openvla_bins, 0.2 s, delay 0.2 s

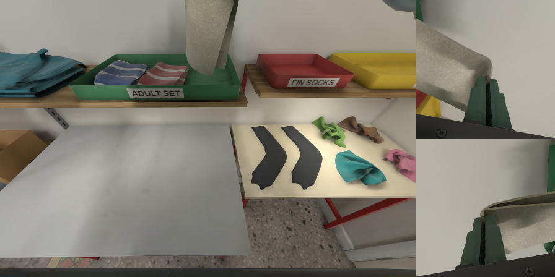R 62 -342 210, -17 -57 80, 1 81 58, 2. L -33 -348 210, 44 -53 73, 0 -81 -58, 3. Base. Head 0 46. Camera 1298, 0 -70 -72

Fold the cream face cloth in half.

128 128 128 128 128 128 0 128 128 128 128 128 128 0 128 128 128 128 128
